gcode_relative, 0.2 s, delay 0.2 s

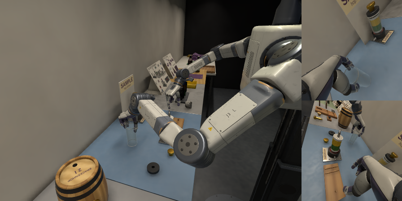R 470 -203 133, -13 12 -98, 64 77 1, 41, tips 15 8 125, 15 85 126, 6 43 74, -10 40 66, -21 39 60. L 638 107 127, 0 0 -100, -94 34 0, 51, tips 15 -14 124, 24 -81 125, 6 -80 125, -10 -42 57, -22 -42 51. Base. Camera 283 722 608, 32 -85 -42, -94 -34 -4

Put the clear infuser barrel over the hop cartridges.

T1 G91 G1 X0.0 Y0.0 Z0.0 A0.0 B0.0 C0.0 S40.6
T2 G91 G1 X-2.7 Y-3.5 Z20.5 A0.4 B0.3 C-0.7 S36.7
